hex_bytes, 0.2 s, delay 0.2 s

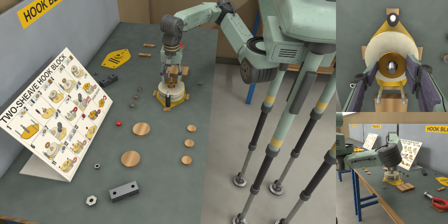R 12 666 927, 0 100 0, -98 0 17, 52. Base. Camera 1603, 0 68 73, 100 0 0

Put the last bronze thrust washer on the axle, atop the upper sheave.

8017FD840800800800AE9800800800
